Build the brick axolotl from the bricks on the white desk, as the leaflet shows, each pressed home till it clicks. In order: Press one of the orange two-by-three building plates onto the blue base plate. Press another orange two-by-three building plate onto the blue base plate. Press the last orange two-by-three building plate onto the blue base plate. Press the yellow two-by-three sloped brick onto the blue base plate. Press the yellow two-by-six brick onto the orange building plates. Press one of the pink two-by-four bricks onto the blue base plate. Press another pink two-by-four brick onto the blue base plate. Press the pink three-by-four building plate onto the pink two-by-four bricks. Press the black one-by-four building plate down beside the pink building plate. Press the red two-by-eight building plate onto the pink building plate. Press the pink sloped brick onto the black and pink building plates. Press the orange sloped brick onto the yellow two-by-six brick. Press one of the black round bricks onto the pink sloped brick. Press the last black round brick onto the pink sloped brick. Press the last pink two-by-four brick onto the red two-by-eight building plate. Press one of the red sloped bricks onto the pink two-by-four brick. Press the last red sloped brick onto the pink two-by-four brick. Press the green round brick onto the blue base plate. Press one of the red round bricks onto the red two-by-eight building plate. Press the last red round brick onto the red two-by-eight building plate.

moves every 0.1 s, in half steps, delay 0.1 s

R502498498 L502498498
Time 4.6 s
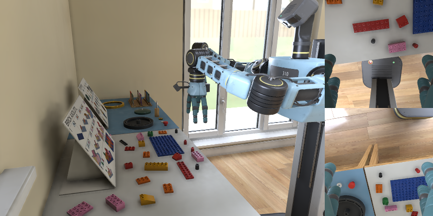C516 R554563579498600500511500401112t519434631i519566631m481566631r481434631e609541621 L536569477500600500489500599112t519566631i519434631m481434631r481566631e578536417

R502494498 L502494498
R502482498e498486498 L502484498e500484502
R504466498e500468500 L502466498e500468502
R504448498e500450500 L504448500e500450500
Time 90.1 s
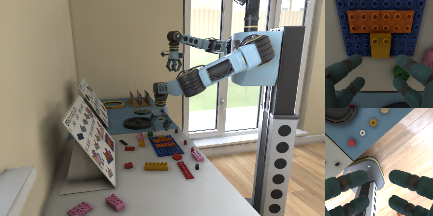C516 R521546634502600499542500591022t519481609i519519609m481520609r481480609e588509665 L499611557496599513403500475045t519531631i519470631m481471631r481529631e532538482

L500478486500502500500t500506500i500493500m500492500r500507500
L501460470500506500500
L499456438498524500500t500503500
L497464404498544500500r500502500
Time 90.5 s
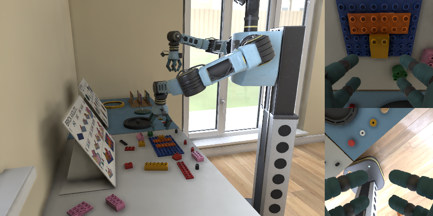C516 R521547634502600499542500591022t519481609i519519609m481520609r481480609e588509665 L499607554496599513403499477056t519536631i519464631m481464631r481536631e531536477

L494478376496568498500
L494490362494586499500
L496496360492596501500
L497498366492600501500
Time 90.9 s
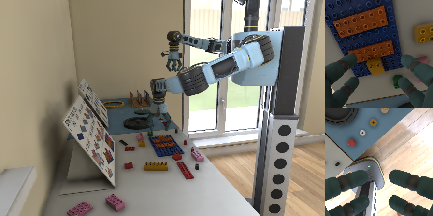C516 R521546634502600499542500591022t519481609i519519609m481520609r481480609e588509665 L498603534501599511401499515058t519537631i519463631m481463631r481537631e533532460

L498498371492602503500
L498498373492602503500
L498496373493602505500
L498496371493600505500
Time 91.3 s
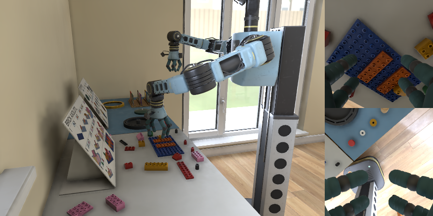C516 R521547634502600499542500591022t519481609i519519609m481520609r481480609e588509665 L498603513503600506426499567058t519537631i519463631m481463631r481537631e538528447

L495498366494600505500
L494502360497598506500e548470426
L496508362497588506500
L498514371499572506500
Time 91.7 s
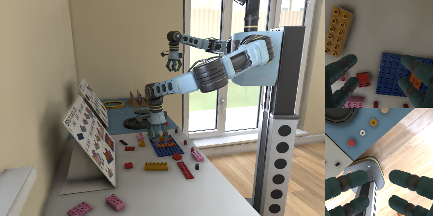C516 R521546634502600499542500591022t519481609i519519609m481520609r481480609e588509665 L496603490502600502474499597058t519537631i519463631m481463631r481537631e546523435

L499524401498550502500
L499530434498528502500
L500526466
L500514484498504500500
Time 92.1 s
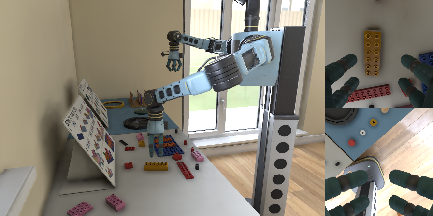C516 R521546633502600499542500591022t519481609i519519609m481520609r481480609e588509665 L496607475500600501501499600058t519537631i519463631m481463631r481537631e551522430

L502504496500502500500
hold
hold
hold
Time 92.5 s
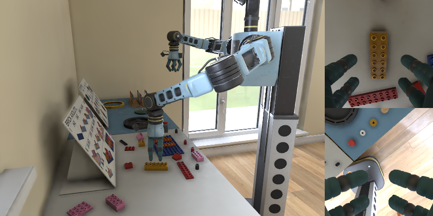C516 R521546633502600499542500591022t519481609i519519609m481520609r481480609e588509665 L496608474500600501503499600058t519537631i519463631m481463631r481537631e551523430

L502514500t500497500i500504500m500504500r500496500
L502530500t500489498i500517497m500517497r500483497
L502544500t500496500i500506500m500506500r500493500
L502550500t500486498i500520496m500520496r500480496
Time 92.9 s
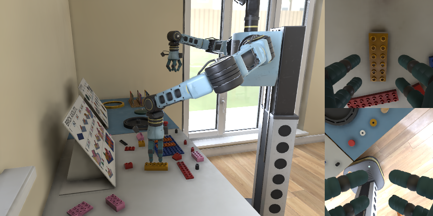C516 R521546633502600499542500591022t519481609i519519609m481520609r481480609e588509665 L496612474500600501503499600041t519530630i519473630m481473630r481527630e550524431

L502548500t500503501i500494501m500494501r500506501
L502542500m500493501
L500530498
L502520500r500506501
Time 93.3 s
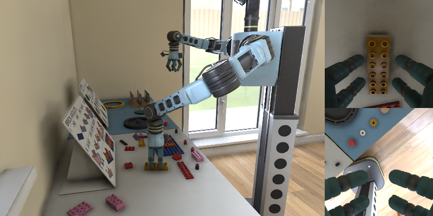C516 R521546633502600499542500591022t519481609i519519609m481520609r481480609e588509665 L496619474500600501503499600046t519532631i519469631m481469631r481531631e549527433

L502510500
L502504500
hold
Lt500495500i500505500m500505500r500495500
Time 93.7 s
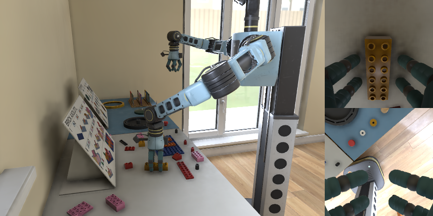C516 R521546633502600499542500591022t519481609i519519609m481520609r481480609e588509665 L496621474500600501503499600049t519533631i519467631m481467631r481533631e549528433

hold
Lt500495500i500505500m500505500r500495500
L502500500t500495500i500505500m500505500r500495500
Lt500495500i500505500m500505500r500495500
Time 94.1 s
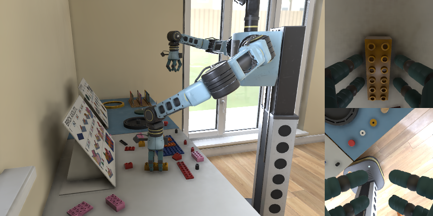C516 R521546633502600499542500591022t519481609i519519609m481520609r481480609e588509665 L496621474500600501503499600038t519527631i519472631m481473631r481528631e549528433

Lt500495500i500505500m500505500r500495500
Lt500495500i500505500m500505500r500495500
Lt500495500i500505500m500505500r500495500
Lt500499500i500501500m500502500r500495500
Lt500495499i500508498m500508498r500492498
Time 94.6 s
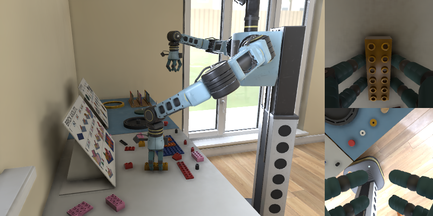C516 R521546633502600499542500591022t519481609i519519609m481520609r481480609e588509665 L496621474500600501503499600029t519522631i519477631m481477632r481522632e549528434

L502498498t500485494i500523491m500523491r500478491
L502494498t500477489i500535482m500535482r500466482
L502488500t500475488i500537480m500537479r500464480
L500478500t500477489
L500468502
